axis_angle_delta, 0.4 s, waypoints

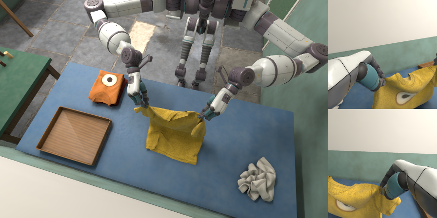R 794 -185 270, 37 52 -77, 93 -14 35, 0, tips 21 51 152, 25 69 153, 9 55 79. L 793 103 293, 32 -48 -82, -93 2 -38, 0, tips 18 -50 151, 25 -66 154, 9 -56 78. Base. Camera 1121 14 1053, -38 -12 -92, -25 97 -2

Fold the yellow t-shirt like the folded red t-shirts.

right position: 2.4 0.0 5.7; rotation: 0.20 -0.65 0.73 4.3; thumb: 0.4 1.8 -0.8; index: 0.3 -1.9 -0.8; middle: 0.0 -0.1 0.0
left position: 2.0 0.0 5.7; rotation: -0.38 -0.91 -0.16 2.4; thumb: 0.6 -1.8 -0.7; index: 0.4 2.0 -0.9; middle: 0.0 0.0 0.1
base: 0.0 0.0 0.0
